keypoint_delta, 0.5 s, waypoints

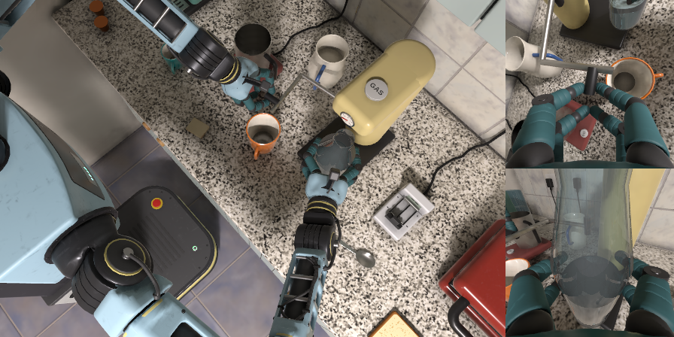R 171 851 283, 26 30 92, 96 0 -27, 64, tips 19 -38 130, 19 42 131, -19 44 131, -19 -41 131. L 14 842 421, 49 87 6, -44 31 -85, 12, tips 19 14 130, 19 -14 130, -19 -7 128, -19 7 128. Camera 986, -1 96 28, 100 1 0

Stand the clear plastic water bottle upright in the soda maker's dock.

R523503538514500496487500502t500527494i500455487m500454487r500543488 L499500500506495509496503490t500496499i501509497m500502499r500499500
